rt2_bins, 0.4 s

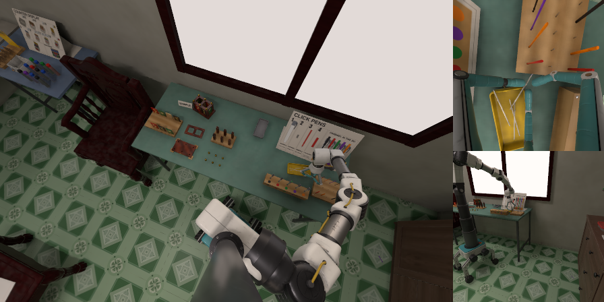R 600 -219 777, -3 -29 -96, -100 9 0, 15, tips 0 -13 167, 12 7 167, -12 7 167. Base. Head 39 69. Camera 20 29 2039, 28 23 -93, 63 -78 0

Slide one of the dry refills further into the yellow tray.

0 128 127 125 127 128 130 234 128 129 128 127 128 128 129 128 128 128 128 128 128 128
